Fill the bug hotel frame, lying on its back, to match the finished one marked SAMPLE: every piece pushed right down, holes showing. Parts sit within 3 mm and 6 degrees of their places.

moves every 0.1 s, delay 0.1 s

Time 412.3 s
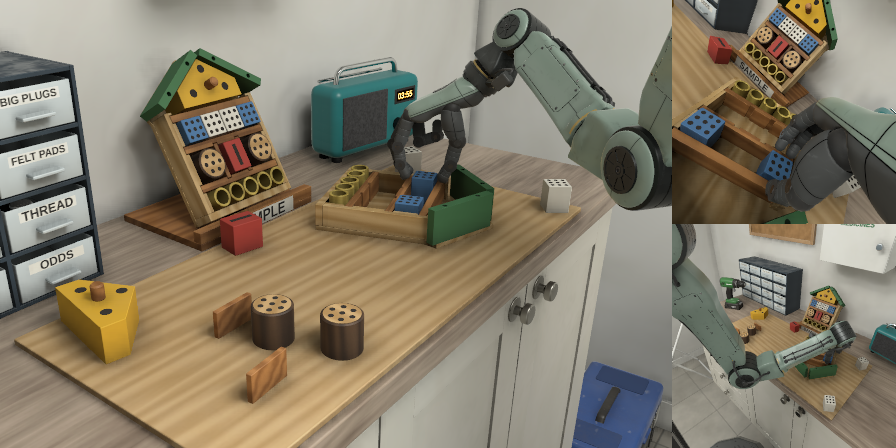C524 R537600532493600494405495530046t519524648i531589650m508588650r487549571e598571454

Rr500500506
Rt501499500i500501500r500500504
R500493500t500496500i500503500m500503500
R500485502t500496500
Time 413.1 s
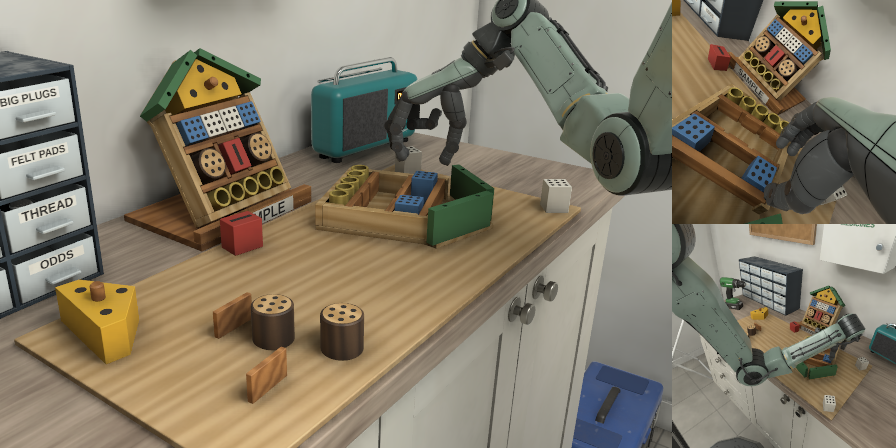C524 R536592537494600494403496523053t519520648i531592650m508592650r487548580e595567463

R497495538502480498500
R497497534502482499500
R497499531502483499500
R498500527503485499500
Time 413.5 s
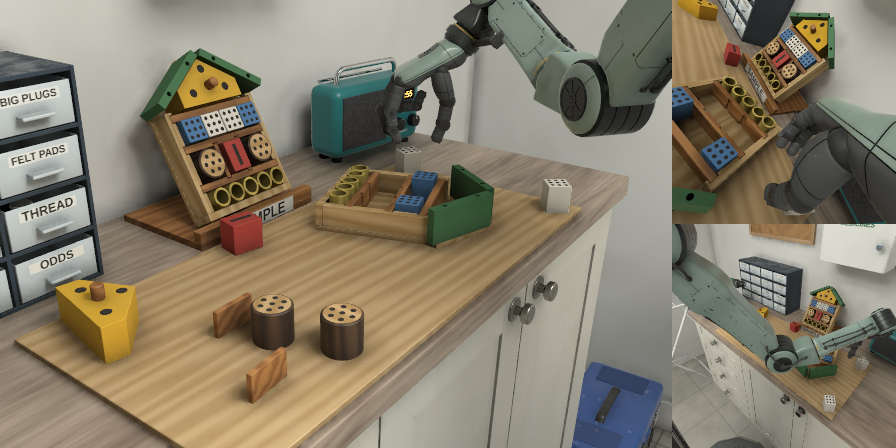C524 R534590556498600495401498490053t519520648i531592650m508592650r487548580e588551489

R498502525503487500500
R498503524502488500500
R498503523502489499500
R498505518502492499500
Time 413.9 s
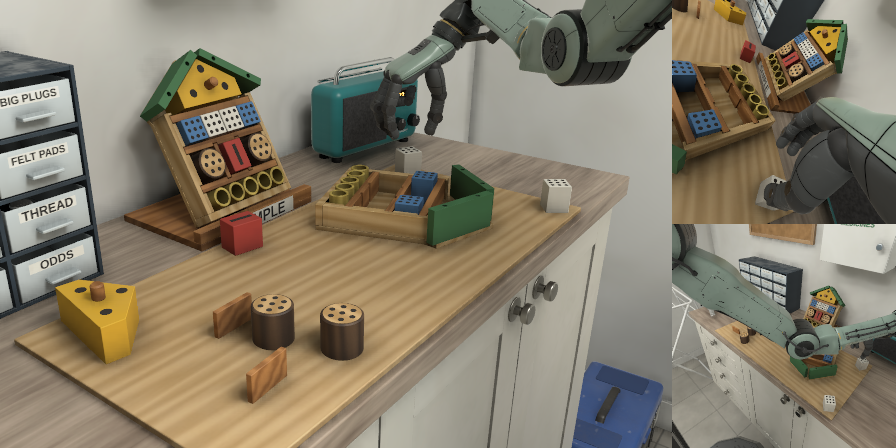C524 R533591567500600498405499469053t519520648i531592650m508592650r487548580e585537502

R498507514502495500500
R499508513501495500500
R500509511501496500500
R500511507501498500500
